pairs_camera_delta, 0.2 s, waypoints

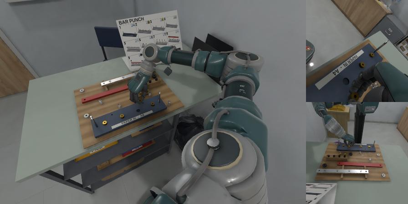R -61 -11 651, 1 65 76, -72 53 -45, 8, tips 15 35 124, 24 57 125, 6 59 125, -10 42 56, -22 41 52. Base. Camera 1348, 0 -65 -76

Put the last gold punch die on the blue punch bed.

position x=-8 y=+37 z=-17 rotation rx=+0.0 ry=-3.0 rz=+3.9 grip=-8 thumb thumb_x=+1 thumb_y=+14 thumb_z=-4 index index_x=-3 index_y=-9 index_z=-4 middle middle_x=+0 middle_y=-9 middle_z=-4 ring ring_x=+0 ring_y=+0 ring_z=+0 little little_x=+0 little_y=+0 little_z=+0 | base forward=+1 left=+0 turn_left=+0.0
